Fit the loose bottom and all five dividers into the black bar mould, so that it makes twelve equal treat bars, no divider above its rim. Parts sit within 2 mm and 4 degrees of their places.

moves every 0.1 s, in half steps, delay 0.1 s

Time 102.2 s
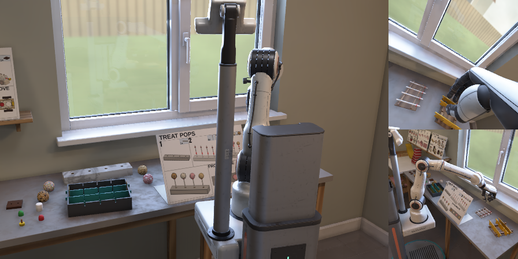C517 R579637741497599510486490598015t521549677i534584678m509584678r486557594l470555585e562554605

R587564525500502498500
R577568525
R565580528
R552590530502502498500
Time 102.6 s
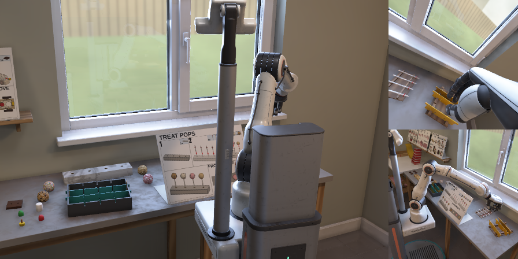C517 R598655748497600509486490599015t521549677i534584678m509584678r486557594l470555585e570559618

R540600534
R527604534
R510594528
R495578520
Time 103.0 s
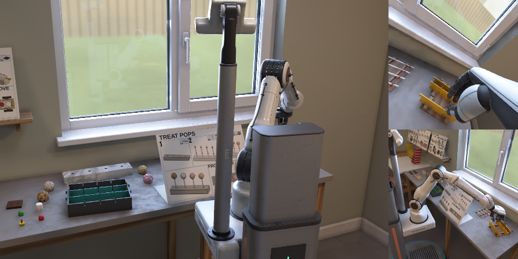C517 R603677755497600509487491599015t521549677i534584678m509584678r486557594l470555585e577567631

R490558511
R491540505
R494520501
hold
